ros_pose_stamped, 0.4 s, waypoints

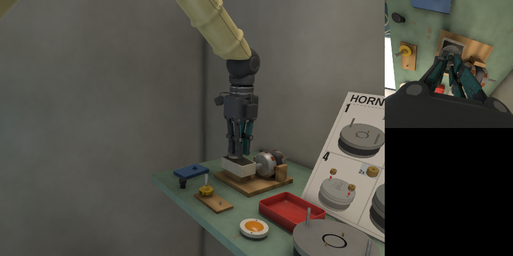R 785 -118 103, 0 0 -100, 100 -10 0, 13. Camera 204 -656 367, 59 76 -26, 79 -61 0
pose: {position: {x: 0.7847, y: -0.1181, z: 0.1034}, orientation: {x: -0.741, y: -0.672, z: 0.000, w: 0.002}}
gripper: {position: 0.0128}

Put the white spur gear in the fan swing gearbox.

pose: {position: {x: 0.7850, y: -0.1176, z: 0.0926}, orientation: {x: -0.741, y: -0.672, z: -0.001, w: -0.002}}
gripper: {position: 0.0066}
